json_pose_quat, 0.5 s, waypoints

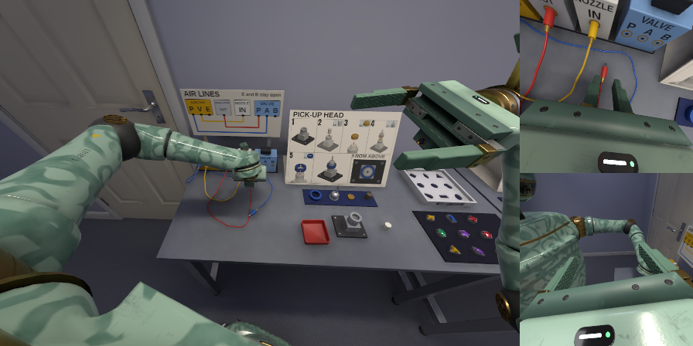R 395 -45 452, -43 90 -7, 89 44 11, 110. L 567 225 68, 49 17 -86, 33 -94 1, 22. Base. Camera 151 30 570, 65 25 -71, 36 -93 0
{"right": {"position": [0.395, -0.045, 0.452], "rotation": [0.558, -0.356, -0.639, -0.394], "gripper": 0.110}, "left": {"position": [0.567, 0.225, 0.068], "rotation": [0.042, -0.950, -0.164, -0.264], "gripper": 0.022}, "base": [0.000, 0.000, 0.000]}

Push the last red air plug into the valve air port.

{"right": {"position": [0.396, -0.045, 0.452]}, "left": {"position": [0.594, 0.231, 0.034], "rotation": [0.042, -0.950, -0.163, -0.263]}}
